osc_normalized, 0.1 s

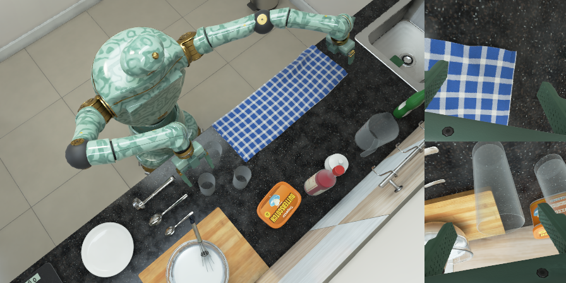R 571 -79 164, 57 1 -82, -1 100 1, 95. L 540 734 121, 19 32 -93, 98 -3 19, 104. Camera 807 -209 1280, -26 21 -94, 64 77 -1

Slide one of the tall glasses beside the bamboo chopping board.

[0.034, 0.002, -0.046, 0.000, 0.000, 0.000, -0.72, 0.000, 0.000, 0.000, 0.000, 0.000, 0.000, -0.90]
